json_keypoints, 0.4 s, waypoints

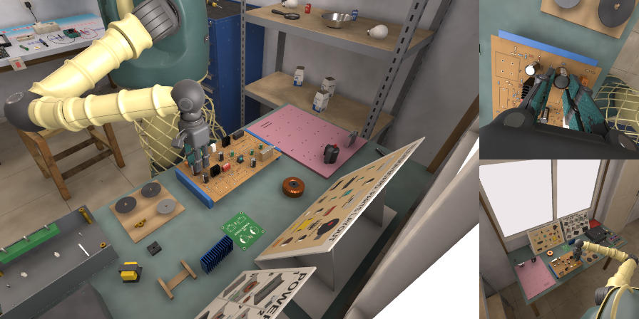R 372 -628 70, 0 0 -100, -84 54 0, 25. Base. Camera 644 -1177 629, -18 71 -68, 97 24 0
{"arm": {"points": [372.4, -627.7, 189.8, 391.4, -640.5, 69.9, 353.3, -615.7, 69.8]}, "base": [0.0, 0.0, 0.000]}

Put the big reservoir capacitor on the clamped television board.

{"arm": {"points": [372.4, -628.2, 187.8, 397.9, -644.4, 67.8, 346.9, -611.8, 67.8]}, "base": [0.0, 0.1, 0.000]}
